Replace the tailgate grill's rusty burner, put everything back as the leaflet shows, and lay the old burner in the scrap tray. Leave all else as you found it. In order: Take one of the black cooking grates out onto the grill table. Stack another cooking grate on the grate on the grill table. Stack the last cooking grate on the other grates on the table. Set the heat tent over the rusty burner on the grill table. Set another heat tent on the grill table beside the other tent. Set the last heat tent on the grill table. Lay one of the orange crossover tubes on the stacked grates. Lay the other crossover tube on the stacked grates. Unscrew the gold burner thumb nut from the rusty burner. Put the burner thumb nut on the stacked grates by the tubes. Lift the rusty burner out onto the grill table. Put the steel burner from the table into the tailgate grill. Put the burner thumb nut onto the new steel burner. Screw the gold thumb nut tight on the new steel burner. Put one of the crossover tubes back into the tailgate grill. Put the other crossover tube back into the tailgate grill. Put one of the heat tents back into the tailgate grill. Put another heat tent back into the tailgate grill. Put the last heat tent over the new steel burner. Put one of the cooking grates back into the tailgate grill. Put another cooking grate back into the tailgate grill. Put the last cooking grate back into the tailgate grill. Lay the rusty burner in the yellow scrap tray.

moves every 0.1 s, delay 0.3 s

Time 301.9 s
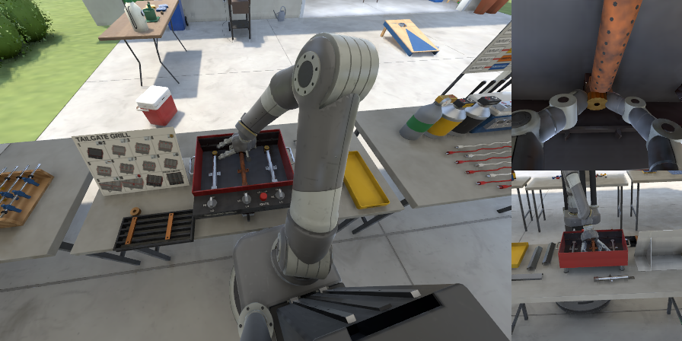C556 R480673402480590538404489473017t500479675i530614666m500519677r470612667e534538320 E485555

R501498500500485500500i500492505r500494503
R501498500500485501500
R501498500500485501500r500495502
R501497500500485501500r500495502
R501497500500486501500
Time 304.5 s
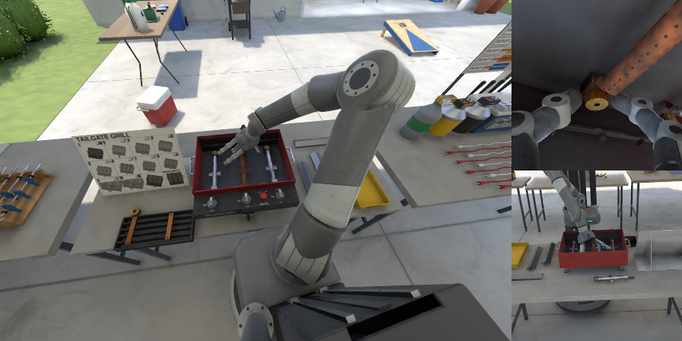C556 R481673402468590529417489445030t500472676i530622659m500525678r470621661e552545326 E485555

R498498490502506498500i500503497m500503501
R498500495
R495500499
R492500500
R492500502
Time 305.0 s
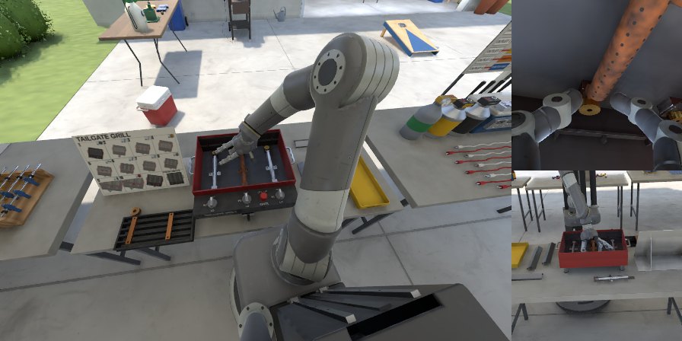C556 R480672397477590536409492460032t500471676i530622659m500526678r470624657e537537319 E485555

R493500503t500503499
R494500503
Rt500506499
hold
Rt500508498
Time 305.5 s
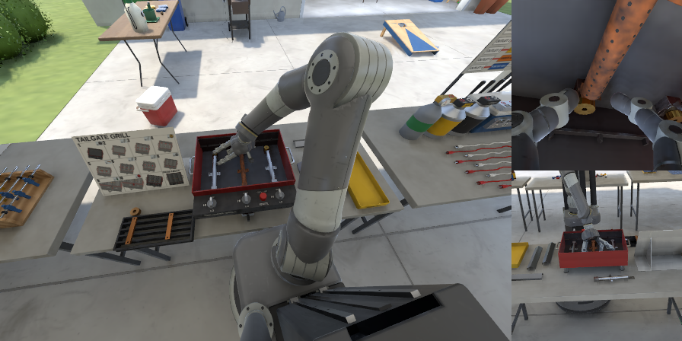C556 R478672398477591536408493461036t500467677i530622659m500526678r470625657e535537320 E485555

R496500504t500509498
R496500506
R496500506t500510498
R495500504t500510498
Rt500510498
Rt500511498
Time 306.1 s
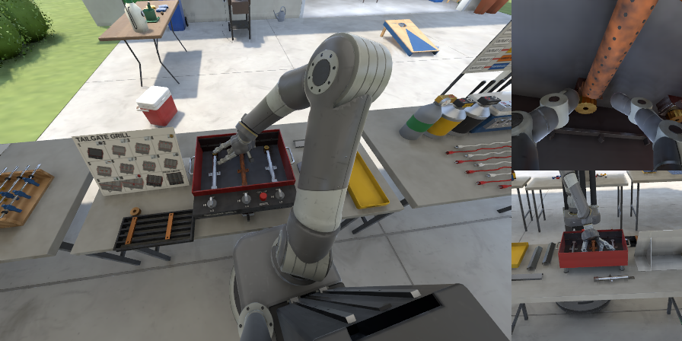C556 R478672399478591536408493461036t500468676i530622659m500526678r470625657e535538320 E485555

hold
R494499502t500512497
R494499503
R494500504t500512497
R493499504
R493499503t500512497
